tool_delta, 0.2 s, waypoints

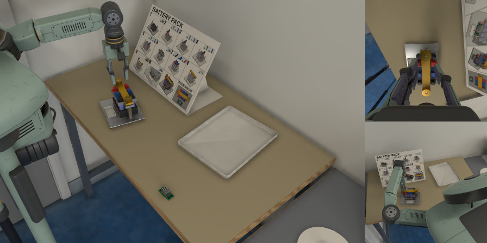R -235 787 1140, -1 100 0, 92 1 39, 38. Base. Camera 925, 0 67 75, 100 0 0

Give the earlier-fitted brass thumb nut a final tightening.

R489500500500500451500 B500500500
